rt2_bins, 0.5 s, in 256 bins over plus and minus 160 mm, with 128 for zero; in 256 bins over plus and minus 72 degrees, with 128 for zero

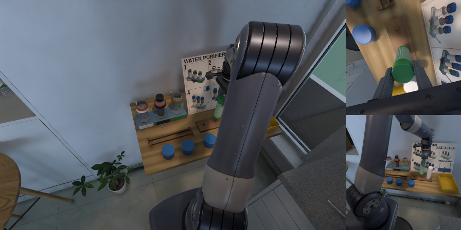R 474 -251 175, 0 0 -100, 100 0 0, 37. Base. Head -17 50. Camera 15 130 719, 62 -19 -76, -30 -95 0

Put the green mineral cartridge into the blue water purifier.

0 130 131 207 128 128 128 184 128 128 128 128 128
